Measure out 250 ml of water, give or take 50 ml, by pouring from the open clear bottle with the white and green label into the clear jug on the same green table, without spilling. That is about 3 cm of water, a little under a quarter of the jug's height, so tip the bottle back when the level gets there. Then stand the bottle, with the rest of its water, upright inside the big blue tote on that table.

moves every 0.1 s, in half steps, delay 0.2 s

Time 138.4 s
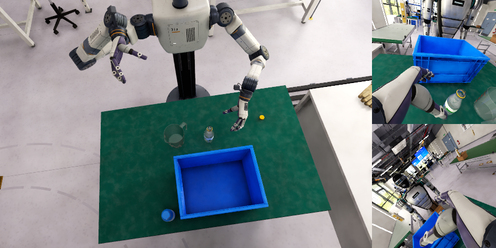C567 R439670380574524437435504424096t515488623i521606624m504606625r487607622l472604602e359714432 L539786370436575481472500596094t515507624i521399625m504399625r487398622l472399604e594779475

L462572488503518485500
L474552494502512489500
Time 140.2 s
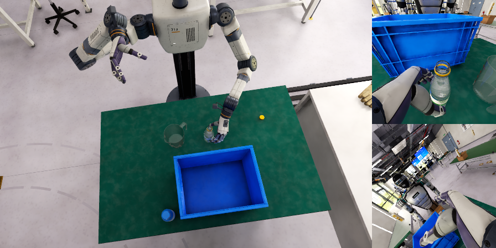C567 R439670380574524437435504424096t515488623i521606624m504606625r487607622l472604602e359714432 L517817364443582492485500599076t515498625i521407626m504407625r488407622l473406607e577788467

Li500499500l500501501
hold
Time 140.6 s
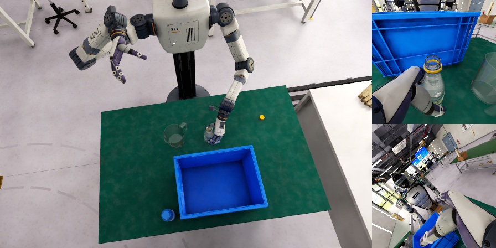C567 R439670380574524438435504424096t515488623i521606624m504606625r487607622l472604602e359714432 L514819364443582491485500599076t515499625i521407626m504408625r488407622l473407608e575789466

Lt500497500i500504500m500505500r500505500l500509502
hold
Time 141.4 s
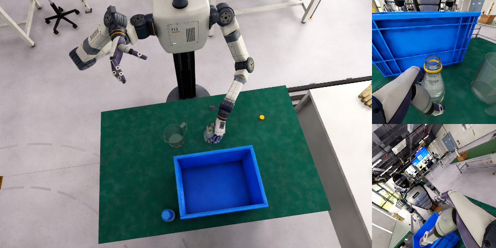C567 R439670380574524437435504424096t515488623i521606624m504606625r487607622l472604602e359714432 L514819364443582491485500599063t515494625i521415626m504417625r488416622l472420609e575789466

Lt500496500i500504500m500505500r500505500l500504500
Li500505500m500501500r500505500l500504500
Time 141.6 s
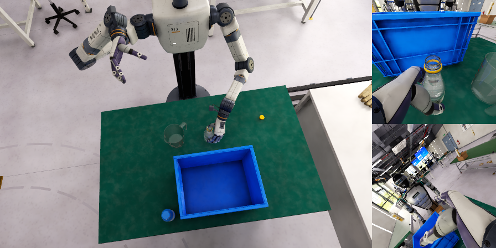C567 R439670380574524437435504424096t515488623i521606624m504606625r487607622l472604602e359714432 L514819364443582491485500599057t515492625i521418626m504420625r488420622l472423609e575789466

Lt500496500i500505500r500505500l500504500
Lt500495500i500505500m500499500r500505500l500505500
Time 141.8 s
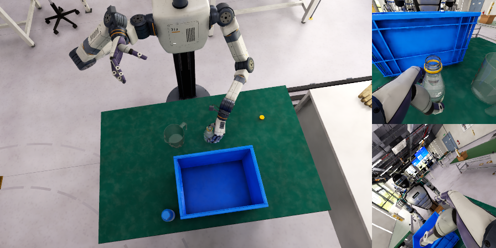C567 R439670380574524437435504424096t515488623i521606624m504606625r487607622l472604602e359714432 L514819364443582491485500599054t515490625i521420626m504421626r488423622l472425609e575789466

Lt500500499i500506500r500505500l500505500
Lt500501500i500506500r499500500l500505500
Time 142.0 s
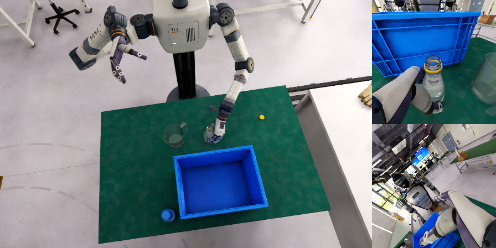C567 R439670380574524437435504424096t515488623i521606624m504606625r487607622l472604602e359714432 L514819364443582491485500599052t515488625i521424626m504420626r488425622l472429609e575789466

Lt500489499i500505499m500504499r500502500l500496500
Lt501475497i500509498m500507499r500503499
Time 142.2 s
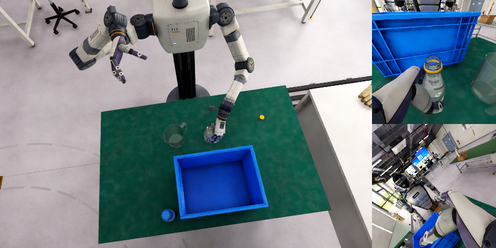C567 R439670380574524437435504424096t515488623i521606624m504606625r487607622l472604602e359714432 L514819364443582491485500599052t515490624i521425626m504420626r487426622l472431609e575789466

Lt502466493i500514497m500509498r501504499
L500496500t502469493r501505499
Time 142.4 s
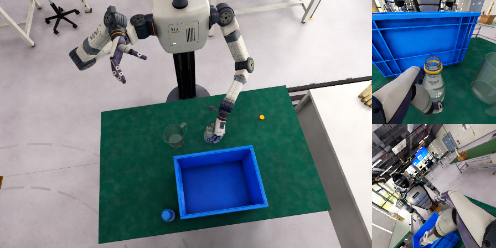C567 R439670380574524438435504424096t515488623i521606624m504606625r487607622l472604602e359714432 L514819364443582491485500599049t515487625i521425626m504421625r487426622l472427609e575789466

L500486500t502468492i499518496m500511498l500502500
L498470500500502500500
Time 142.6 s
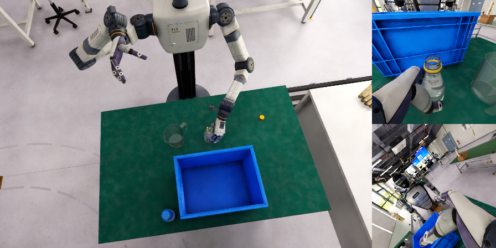C567 R439670380574524438435504424096t515488623i521606624m504606625r487607622l472604602e359714432 L514819364443582491485500599048t516486624i522425626m504421625r487425622l472426609e575789466

L492446500500510500500
L483430498500520500500
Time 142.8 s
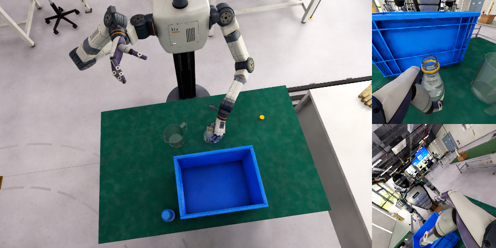C567 R439671380574524438435504424096t515488623i521606624m504606625r487607622l472604602e359714432 L514816364443582492486500599048t516486624i521425626m504421626r487426622l472427609e575789466

L475424498499530496500
L470434497498532490500
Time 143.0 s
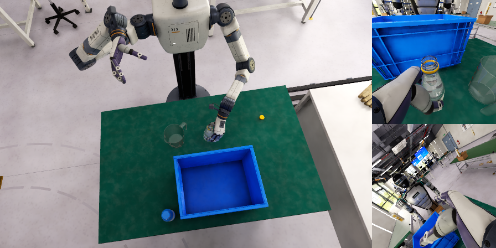C567 R439670380574524438435504424096t515488623i521606624m504606625r487607622l472604602e359714432 L513810364443582495492500600047t516486624i521425626m504421626r487426622l472428609e577787463

L470448495495530481500
L470464497494524473500
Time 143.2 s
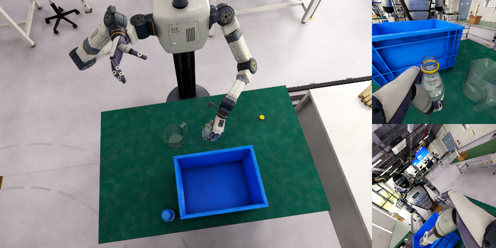C567 R439670380574524437435504424096t515488623i521606624m504606625r487607622l472604602e359714432 L510804364445584501503501600047t516486624i521425626m504421626r487426622l472428609e578783458

L472472496492520467500
L474478496492516465500
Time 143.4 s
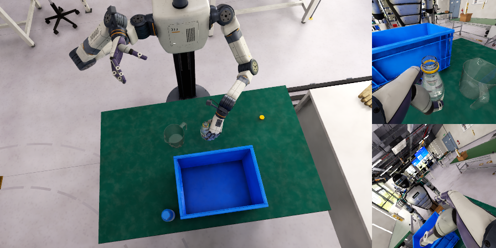C567 R439671380574524437435504424096t515488623i521606624m504606625r487607622l472604602e359714432 L507800363455589503513503599047t516486624i521425626m504421626r487426622l472428609e577780453

L474482496492514465500
L476484495492512465500
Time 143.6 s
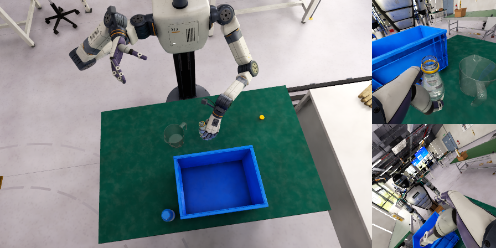C567 R439670380574524437435504424096t515488623i521606624m504606625r487607622l472604602e359714432 L505798363467594503519504598047t516486624i521425626m504421626r487426622l472428609e576778449

L474486494491510463500
L475488491493510461500
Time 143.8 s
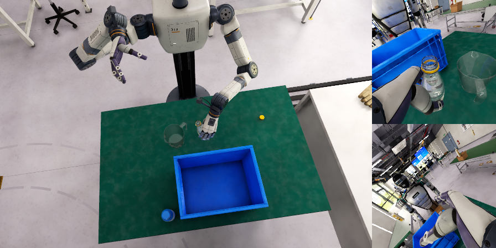C567 R439670380574524437435504424096t515488623i521606624m504606625r487607622l472604602e359714432 L503798363475597502522504597047t516486624i521425626m504421626r487426622l472428609e574776445

L472492492493508463500
L471492490493508463500
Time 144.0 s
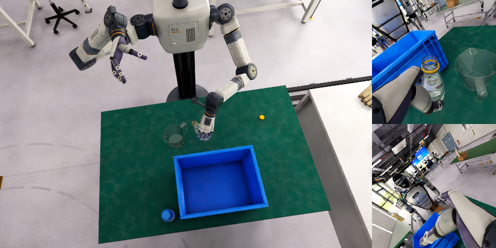C567 R439670380574524437435504424096t515488623i521606624m504606625r487607622l472604602e359714432 L501797362488599500526503597047t516486624i521425626m504421626r487426622l472428609e571773441

L469496489493506463500t500469493m501511497
L468498485491504463500
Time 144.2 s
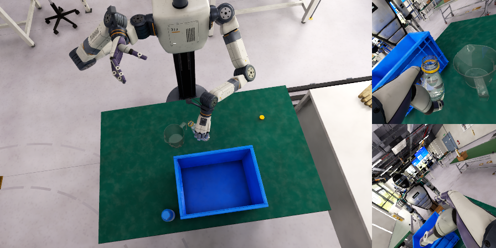C567 R439670380574524437435504424096t515488623i521606624m504606625r487607622l472604602e359714432 L498796360504600497530502596047t516486624i521425626m504422626r487426622l472428609e567771437

L467502483492502467500t501466491i499520495m500512497r500504499l500503500e452474462
L466502479491502471500
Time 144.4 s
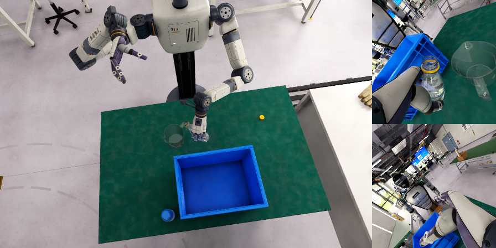C567 R439670380574524437435504424096t515488623i521606624m504606625r487607622l472604602e359714432 L496796359513599495531501595048t516486625i521425626m504422626r487426622l472428609e562769433

L473504480494500481500
L478506485
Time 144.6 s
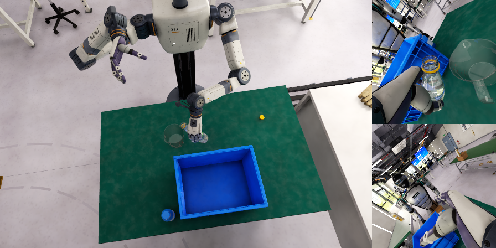C567 R439671380574524437435504424096t515488623i521606624m504606625r487607622l472604602e359714432 L493797356525596491531500595047t516486625i521425626m503422626r487426622l472430609e557766430

L488502491500500498500
L495500497
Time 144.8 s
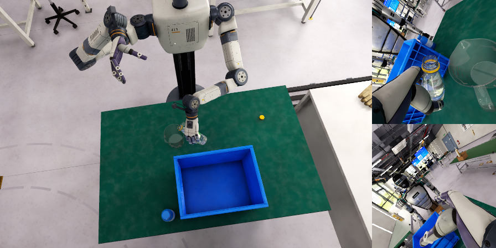C567 R439671380574524437435504424096t515488623i521606624m504606625r487607622l472604602e359714432 L491798355527596491531500595047t516486625i521425626m503422626r487426622l472431609e554766428

hold
L500498502
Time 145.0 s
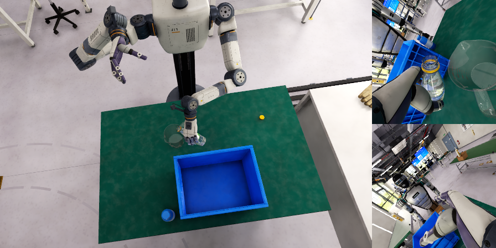C567 R439670380574524438435504424096t515488623i521606624m504606625r487607622l472604602e359714432 L491798354527596491531500595047t516486625i521425626m503422626r487426622l472431609e553765428

hold
hold
